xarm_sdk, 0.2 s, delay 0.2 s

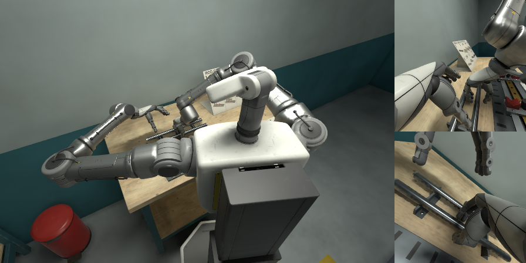R 511 209 35, 0 0 -100, 91 41 0, 39, tips 14 23 134, 25 78 135, 6 78 135, -11 79 132. L 506 303 144, -7 -57 -82, -83 49 -26, 104, tips 9 10 133, 25 -112 135, 6 -113 135, -11 -113 131. Base. Camera -350 192 815, 74 -8 -66, -11 -99 -1
right.set_servo_cartesian([511.1, 209.3, 35.0, -179.7, 0.0, 114.5])
right.set_gripper_position(316)
right.move_thumb(14.1, 23.2, 133.9)
right.move_index(25.0, 77.8, 135.4)
right.move_middle(6.3, 78.1, 135.2)
right.move_ring(-11.2, 79.0, 131.6)
left.set_servo_cartesian([505.6, 302.8, 144.3, -162.0, -30.8, -129.7])
left.set_gripper_position(850)
left.move_thumb(8.8, 10.0, 133.1)
left.move_index(24.9, -112.4, 134.9)
left.move_middle(6.5, -112.6, 135.3)
left.move_ring(-11.3, -113.3, 131.3)
base.move(0.0, 0.0, 0.0)

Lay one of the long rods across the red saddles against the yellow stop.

right.set_servo_cartesian([510.8, 209.0, 24.2, -179.8, 0.0, 114.4])
right.set_gripper_position(317)
right.move_thumb(13.8, 23.7, 133.9)
right.move_index(25.0, 77.9, 135.4)
right.move_middle(6.4, 78.3, 135.3)
right.move_ring(-11.3, 79.4, 131.5)
left.move_thumb(8.8, 9.9, 133.1)
base.move(0.0, -0.1, 0.0)
